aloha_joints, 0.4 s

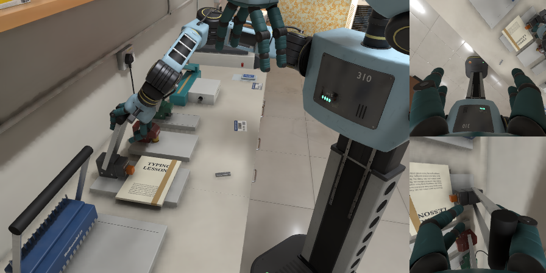R joints 111 51 -118 95 -115 77 -88, 599 -365 211, 42 -42 -80, 57 -57 59, 47, tips 19 -32 131, 19 31 131, -19 32 131, -19 -32 131. L joints 138 -8 -104 37 -44 115 -40, 446 -21 513, 0 0 -100, 0 -100 0, 112, tips 19 66 131, 19 -66 131, -19 -66 131, -19 66 131. Torso joints 754. Camera 804 395 690, -45 -70 -56, -84 54 0
[2.407, -0.133, -1.812, 0.653, -0.769, 2.012, -0.702, 1.00, 0.019, 0.066, 0.131, 0.019, -0.066, 0.131, -0.019, -0.066, 0.131, -0.019, 0.066, 0.131, 1.940, 0.895, -2.063, 1.650, -2.011, 1.341, -1.533, 0.42, 0.019, -0.032, 0.131, 0.019, 0.031, 0.131, -0.019, 0.032, 0.131, -0.019, -0.032, 0.131, 0.754]

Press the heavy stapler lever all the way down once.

[2.402, -0.145, -1.814, 0.634, -0.771, 2.017, -0.709, 1.00, 0.019, 0.066, 0.131, 0.019, -0.066, 0.131, -0.019, -0.066, 0.131, -0.019, 0.066, 0.131, 1.811, 0.801, -2.225, 1.927, -2.481, 1.493, -1.007, 0.42, 0.019, -0.032, 0.131, 0.019, 0.031, 0.131, -0.019, 0.032, 0.131, -0.019, -0.032, 0.131, 0.754]
